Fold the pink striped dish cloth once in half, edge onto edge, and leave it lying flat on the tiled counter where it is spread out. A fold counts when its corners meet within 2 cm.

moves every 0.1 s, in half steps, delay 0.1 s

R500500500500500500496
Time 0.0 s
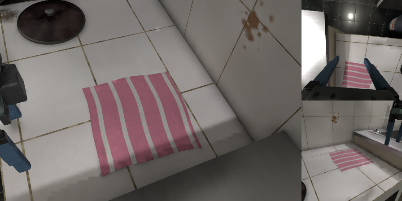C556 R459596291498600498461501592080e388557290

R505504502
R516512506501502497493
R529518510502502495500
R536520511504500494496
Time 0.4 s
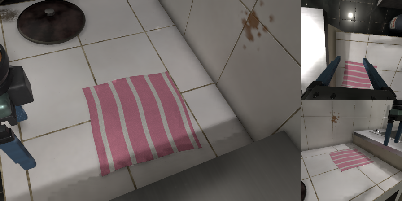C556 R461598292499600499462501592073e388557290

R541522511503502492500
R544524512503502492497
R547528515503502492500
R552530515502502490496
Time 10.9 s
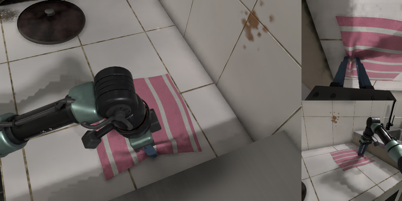C556 R513639309527596508469501595025e424603292

R500506500
hold
R500506500501500502496
hold
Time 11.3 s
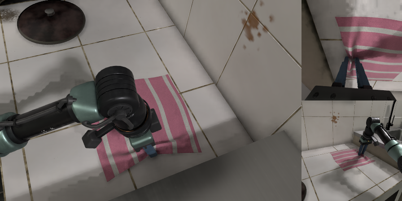C556 R513639308526596507469501595020e425603292

hold
R498504501500500500500
R498506501500500500495
hold
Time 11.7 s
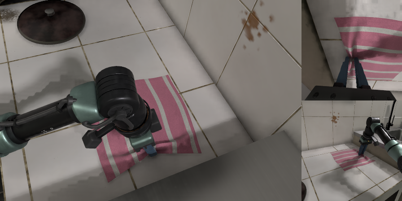C556 R513639309526596508469501595012e425603292

hold
hold
R499506498501500502497
hold
hold
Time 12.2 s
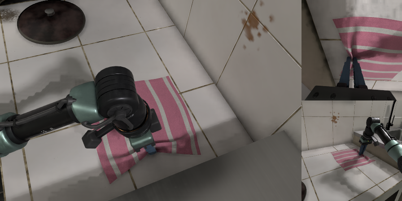C556 R513639309526596508469501595008e425603292

R498506501
R498506501500500500497
hold
R499506498498500501505
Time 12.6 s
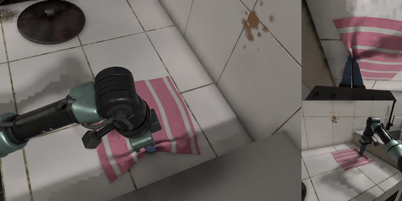C556 R513639309526596508469501595002e425603292

hold
R498506501501500502495
hold
hold
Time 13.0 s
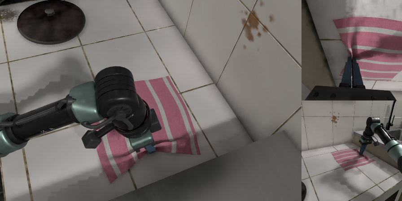C556 R513639309526596508469501595002e425603292

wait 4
R500494500496500500500
R500484500493500499500
R501476502489500496500
R497476504489500496500
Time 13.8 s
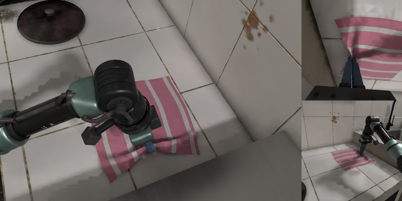C556 R513637309527596504469504595002e425603293

R498476505488500497500
R497474508487500495500
R496474511484500494500
R497476512484500494500
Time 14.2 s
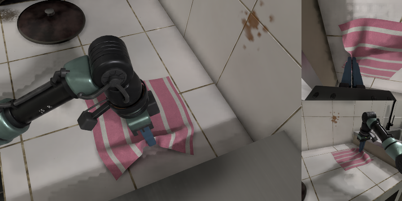C556 R512631310530595495469515594002e426602294

R495476513485500496500
R494478516487500495500
R495480518487500495500
R496482520485500496500
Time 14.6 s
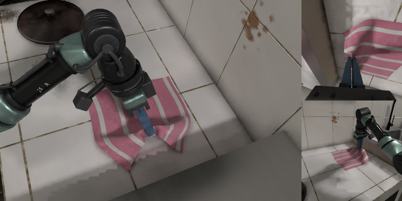C556 R511626314534593484470526592002e426601297

R494484520487500495500
R493488521487500495500
R493490519488500497500
R496492515489500496500
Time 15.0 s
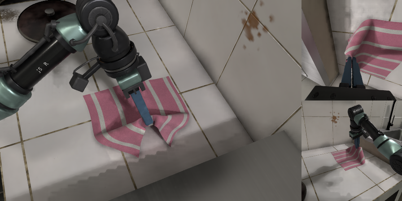C556 R510623318537590475471537588002e427600300

R497496508
hold
hold
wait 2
R498496505492500497500
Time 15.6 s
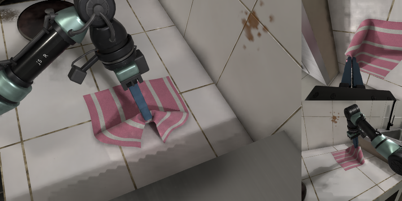C556 R509622320538588472471540587002e427599302

R495490513485500496500
R493488521480500494500
R491490522476500492500
R491492522475500490500
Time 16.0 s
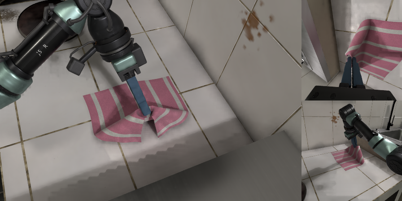C556 R508620323540584463472549583002e427599305

R492496524473500491500
R492500526474500492500
R492502526474500492500
R492506526473500491500
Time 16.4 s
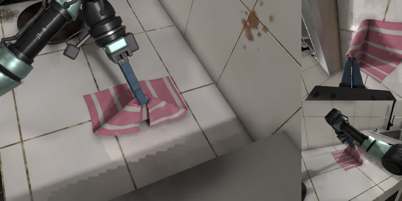C556 R506619328545572448477566571002e426598310

R493510523475500490500
R493514523476498492500
R494516520479498493500
R493516519481500493500
